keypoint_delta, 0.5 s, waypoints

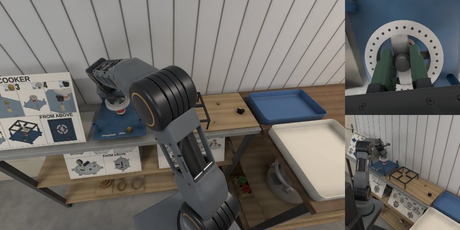R -246 465 537, -5 92 38, 99 0 13, 22. Base. Head -27 47. Camera 1407, 0 73 68, 100 0 0

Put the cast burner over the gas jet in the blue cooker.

R500522500522500504479500498
